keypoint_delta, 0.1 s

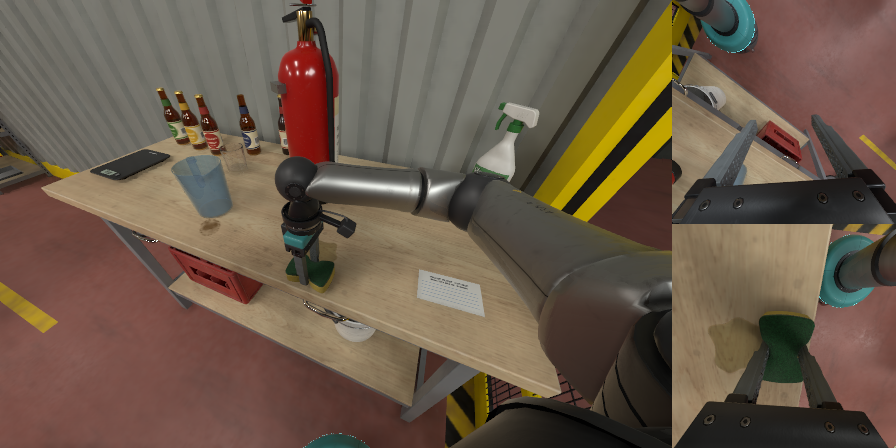R -58 406 301, 0 100 0, -39 0 -92, 40. L -478 184 164, 0 100 0, -93 0 -38, 80. Camera 424, 0 66 75, 100 0 0

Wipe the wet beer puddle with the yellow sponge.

R499501500499501496502501504 L500500500
